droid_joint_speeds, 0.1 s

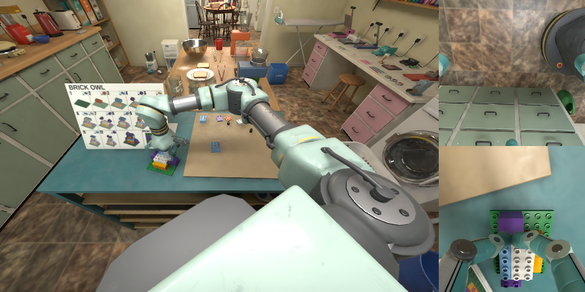R joints 84 20 -93 90 -127 102 117, 515 -59 923, 0 0 -100, -20 98 0, 70, tips 0 -9 147, 7 4 146, -98 57 126. L joints 104 80 -85 117 -128 133 -100, 358 429 1095, 0 0 -100, 0 -100 0, 142, tips 0 82 147, 71 -41 147, -71 -41 147. Torso joints 404. Base. Head -32 50. Camera 88 -39 1435, 54 -34 -77, -53 -85 0

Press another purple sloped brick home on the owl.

[-0.04, -0.01, -0.01, -0.03, -0.02, -0.03, 0.00, 0.47, 0.000, 0.000, 0.000, -0.010, -0.009, 0.000, 0.000, 0.000, 0.000, 0.00, -0.01, 0.00, -0.01, 0.00, 0.00, 0.00, 0.00, 0.000, 0.000, 0.000, 0.000, 0.000, 0.000, 0.000, 0.000, 0.000, 0.000, 0.000, 0.000, 0.00, 0.00, 0.00]
